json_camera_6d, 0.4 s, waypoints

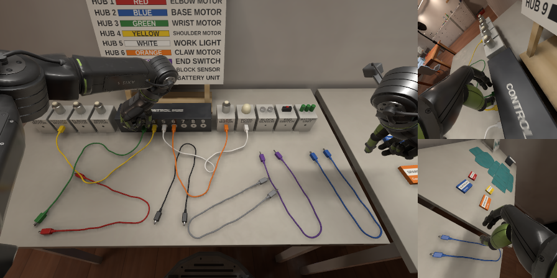R 427 24 496, 0 59 81, 100 1 0, 23, tips 15 28 125, 24 66 126, 6 65 126, -10 41 66, -21 39 60. L -227 -46 656, -1 64 77, 99 -13 11, 23, tips 15 -28 124, 23 -66 125, 6 -66 125, -10 -40 65, -21 -39 59. Base. Head 0 52. Camera 551, 0 -62 -79
{"right": {"position": [0.427, 0.024, 0.496], "rotation": [0.006, -0.807, 0.590, 1.000, 0.006, -0.002], "gripper": 0.023, "thumb": [0.015, 0.028, 0.125], "index": [0.024, 0.066, 0.126], "middle": [0.006, 0.065, 0.126], "ring": [-0.010, 0.041, 0.066], "little": [-0.021, 0.039, 0.060]}, "left": {"position": [-0.227, -0.046, 0.656], "rotation": [-0.170, -0.761, 0.626, 0.985, -0.128, 0.112], "gripper": 0.023, "thumb": [0.015, -0.028, 0.124], "index": [0.023, -0.066, 0.125], "middle": [0.006, -0.066, 0.125], "ring": [-0.010, -0.040, 0.065], "little": [-0.021, -0.039, 0.059]}, "base": [0.000, 0.000, 0.000], "head": [0.000, 0.906]}

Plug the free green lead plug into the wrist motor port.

{"right": {"position": [0.427, 0.024, 0.496], "rotation": [0.006, -0.807, 0.590, 1.000, 0.007, -0.002], "gripper": 0.022, "thumb": [0.015, 0.028, 0.125], "index": [0.023, 0.066, 0.126], "middle": [0.006, 0.065, 0.125], "ring": [-0.010, 0.041, 0.066], "little": [-0.021, 0.039, 0.060]}, "left": {"position": [-0.262, -0.034, 0.604], "rotation": [-0.520, -0.662, 0.539, 0.854, -0.404, 0.328], "gripper": 0.022, "thumb": [0.015, -0.028, 0.124], "index": [0.023, -0.065, 0.125], "middle": [0.006, -0.066, 0.125], "ring": [-0.010, -0.040, 0.066], "little": [-0.021, -0.039, 0.058]}, "base": [0.000, 0.000, 0.000], "head": [-0.001, 0.906]}
